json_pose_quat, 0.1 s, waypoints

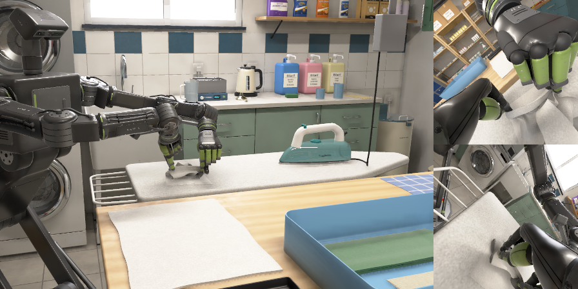R 496 121 50, 13 23 -96, -69 72 8, 0, tips 16 39 125, 18 52 126, 7 44 64, -10 41 58, -21 40 52. L 598 157 35, 11 -22 -97, -53 81 -24, 0, tips 7 -53 120, 20 -33 118, 7 -46 62, -10 -43 56, -22 -42 51. Camera 1248 -1046 462, -44 87 -24, 89 45 1
{"right": {"position": [0.496, 0.121, 0.050], "rotation": [0.106, -0.362, 0.922, 0.085], "gripper": 0.000, "thumb": [0.016, 0.039, 0.125], "index": [0.018, 0.052, 0.126], "middle": [0.007, 0.044, 0.064], "ring": [-0.010, 0.041, 0.058], "little": [-0.021, 0.040, 0.052]}, "left": {"position": [0.598, 0.157, 0.035], "rotation": [0.022, -0.281, 0.952, -0.120], "gripper": 0.000, "thumb": [0.007, -0.053, 0.120], "index": [0.020, -0.033, 0.118], "middle": [0.007, -0.046, 0.062], "ring": [-0.010, -0.043, 0.056], "little": [-0.022, -0.042, 0.051]}}

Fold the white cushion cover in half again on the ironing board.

{"right": {"position": [0.509, 0.093, 0.044], "rotation": [0.101, -0.342, 0.929, 0.095], "thumb": [0.017, 0.055, 0.120], "index": [0.019, 0.036, 0.120], "middle": [0.007, 0.045, 0.063], "ring": [-0.010, 0.041, 0.057], "little": [-0.021, 0.041, 0.051]}, "left": {"position": [0.608, 0.143, 0.034], "gripper": 0.001, "thumb": [0.017, -0.063, 0.116], "index": [0.021, -0.030, 0.116], "middle": [0.007, -0.044, 0.063], "little": [-0.021, -0.041, 0.052]}}
